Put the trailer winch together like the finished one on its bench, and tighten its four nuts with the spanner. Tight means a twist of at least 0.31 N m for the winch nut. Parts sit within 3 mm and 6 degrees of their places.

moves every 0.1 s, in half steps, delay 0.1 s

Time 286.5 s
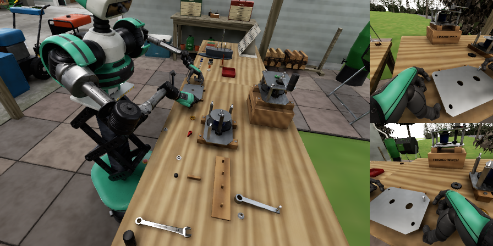C538 R508648481511577563598500483039t515510615i515584616m506544574r490540566l478539559e448601375 L521647539488577437402499518043t515492619i515413619m506456574r490460566l479461560e425584586

R500504502 L498502498
R500504502 L500504498
R502504502
L498502498
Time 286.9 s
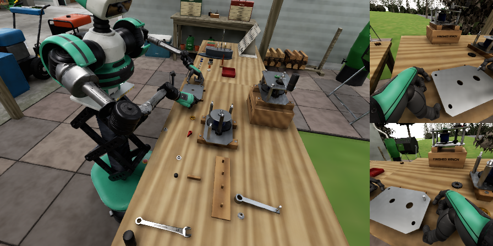C538 R508649481511577563598500483039t515510615i515584616m506544574r490540566l478539559e448602376 L521648539488577437402499518043t515492619i515413619m506456574r490460566l479461560e425584586

R500504502 L498502498
L498504498
R500504502
L500502500
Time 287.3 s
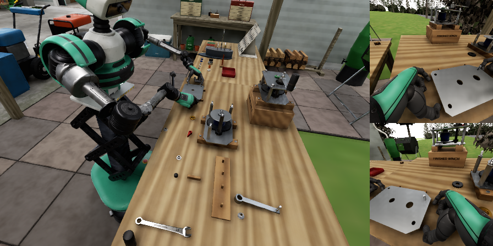C538 R508649482511577563598500483039t515510615i515584616m506544574r490540566l478539559e448602377 L520649538487577437402499518043t515492619i515413619m506456574r490460566l479461560e425584586

hold
R500500500
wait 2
R500500502
R499500504 L498500498
